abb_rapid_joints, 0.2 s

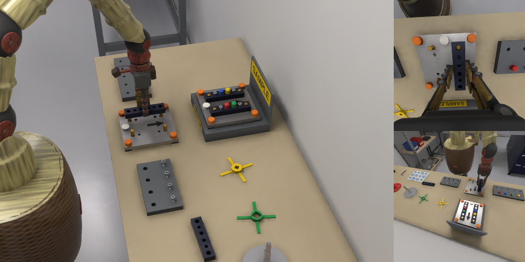R joints -39 22 35 93 0 28 38, 453 339 71, 1 1 -100, 0 100 1, 32. Torso joints 269. Base. Camera 308 -1055 1298, 17 70 -69, 97 -23 0
MoveAbsJ [-38.6,22.1,35.5,93.2,0.2,28.3,38.4], vmax, fine, tool0;
g_MoveTo 31.6;
Set_torso [268.7];
Set_base [0.0,0.0,0.0];

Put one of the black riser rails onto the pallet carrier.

MoveAbsJ [-38.7,22.8,35.8,92.9,0.2,27.6,38.4], vmax, fine, tool0;
g_MoveTo 0.0;
